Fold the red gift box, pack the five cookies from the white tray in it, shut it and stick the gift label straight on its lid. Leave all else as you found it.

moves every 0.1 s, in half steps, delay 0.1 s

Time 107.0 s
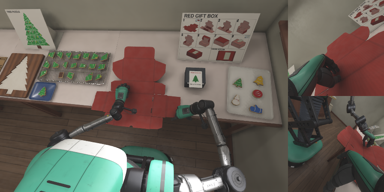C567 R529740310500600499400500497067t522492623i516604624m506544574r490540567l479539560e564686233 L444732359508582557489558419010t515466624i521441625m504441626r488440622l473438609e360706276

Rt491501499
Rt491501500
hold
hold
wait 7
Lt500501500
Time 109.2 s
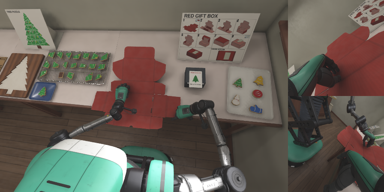C567 R529739310500600499400500497066t522493623i516604624m506544574r490540567l479539560e564686233 L444732359508582557489558419010t515466625i521441625m504441626r488440622l473438609e360707276

hold
Rt489500499 Lt500500499
hold
hold
Rt489500500
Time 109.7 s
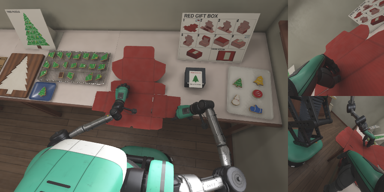C567 R529739309500600499400500497066t521493623i516604624m506544574r490540567l479539560e564686233 L444732359508582557489558419010t515466624i521441625m504441626r488440622l473438609e360707276

Lt500500501
Rt488500500
hold
hold
hold
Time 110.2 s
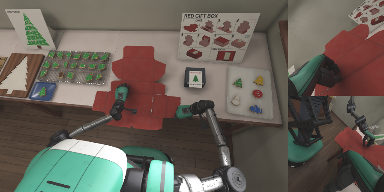C567 R529739309500600499400500497066t521493623i516604624m506544574r490540567l479539560e564686233 L444732359508582557489558419009t515465625i521441625m504441626r488440622l473438609e360706276

Rt488501499
Rt487501499
hold
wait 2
Lt500501500
hold
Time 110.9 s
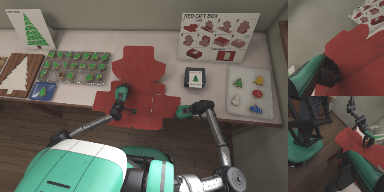C567 R529739309500600499400500497066t521493623i516604624m506544574r490540567l479539560e564686233 L444732359508582557489558419009t515465625i521441625m504441626r488440622l473438609e360706276

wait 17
Lt499501500
hold
hold
Lt500501500
R501496504t491511503i499497501 L500500500t500505500i500497500m500497500r500497500l500497500
R499486496t494512500i500491501 L499492496t500512500i500491500m500491500r500491500l500492500
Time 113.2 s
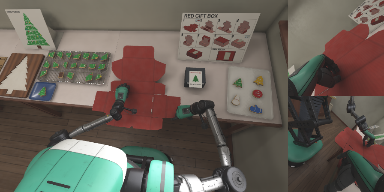C567 R529739309500600499400500497066t521493623i516604624m506544574r490540567l479539560e564686233 L444732359508582557489558419010t515466624i521441625m504441626r488440622l473438609e360707276

R496476489t495515494i500488501 L498484490t500515500i500486500m500486500r500487500l500487500
R491468485500504500500t496509492i500489497 L497480484498504502500t500516500i500483500m500484500r500483500l500484500
R484464489500514502500t499509485i500490490 L497484480497510505500t500515500i500483500m500483500r500487500l500482500
R475468498500524502500t499504491i500489484 L496488478495516505500t500516500i500483500m500483500r500485500l500483498
R469474509501530504500t501505491i501491485 L495494481491518506500t500515500i500484500m500484500r500483500l500486497
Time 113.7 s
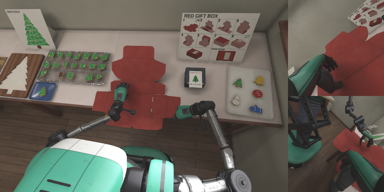C567 R526732307499600500400499504037t515512613i515584619m506544574r490540567l479539560e567680228 L444728356509583556484556419054t515488624i521419626m504419626r488420622l473415610e355704275

R465478520503532504500t500503495i500497492 L495496485491520506500i500490500
R462482525503532504500t500503498i500499501r500500499 L496498487491522506500l500497499
R458484528501532504500t501509498i501493500m500500497r500500497l500500498 L497498484489522506500l500499500
R456490526501534504500t500502499i500497498m500500499r500500499l500500499 L497496484489522506500
R457494520502534502500t500506499i501493496m500500498r500500498l500500498 L496498487491522506500
